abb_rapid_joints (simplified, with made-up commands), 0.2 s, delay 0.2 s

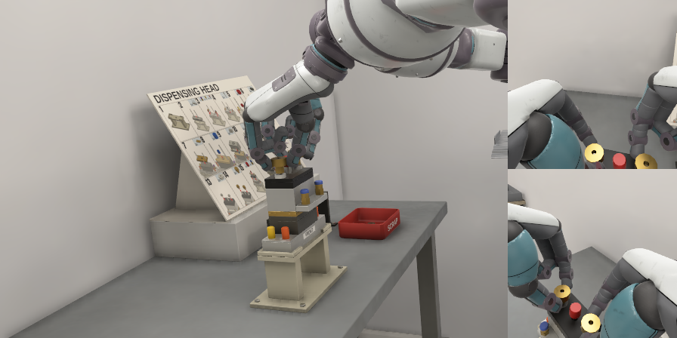R joints 131 13 -79 77 95 -60 32, 801 247 232, -27 29 -92, 76 65 -1, 9, tips 21 37 152, 24 78 154, 8 54 88. L joints -9 118 54 115 70 -66 106, 781 318 232, 26 -31 -91, -75 -66 1, 7, tips 22 -38 152, 23 -79 154, 9 -54 89. Torso joints 279. Camera 199 1113 404, 61 -77 -18, -79 -60 -11
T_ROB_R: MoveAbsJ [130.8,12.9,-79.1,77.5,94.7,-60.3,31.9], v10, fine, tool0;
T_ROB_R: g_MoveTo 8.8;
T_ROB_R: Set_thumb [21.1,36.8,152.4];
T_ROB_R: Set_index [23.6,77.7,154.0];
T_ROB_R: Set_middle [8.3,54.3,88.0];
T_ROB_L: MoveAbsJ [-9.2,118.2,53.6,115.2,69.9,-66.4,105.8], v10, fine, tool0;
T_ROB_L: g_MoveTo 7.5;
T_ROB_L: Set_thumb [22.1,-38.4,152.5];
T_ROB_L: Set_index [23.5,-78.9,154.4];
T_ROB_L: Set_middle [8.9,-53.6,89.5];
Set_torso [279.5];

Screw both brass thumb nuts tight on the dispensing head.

T_ROB_R: MoveAbsJ [136.1,14.3,-85.5,89.7,70.9,-64.3,79.9], v300, fine, tool0;
T_ROB_R: g_MoveTo 0.0;
T_ROB_R: Set_thumb [22.9,43.9,151.4];
T_ROB_R: Set_index [24.4,71.5,152.3];
T_ROB_R: Set_middle [8.4,54.3,82.5];
T_ROB_L: MoveAbsJ [-11.9,113.2,55.9,107.4,91.0,-49.7,59.3], v200, fine, tool0;
T_ROB_L: g_MoveTo 0.0;
T_ROB_L: Set_thumb [22.4,-44.5,150.8];
T_ROB_L: Set_index [24.5,-70.4,152.4];
T_ROB_L: Set_middle [8.9,-53.9,82.9];
Set_torso [278.3];
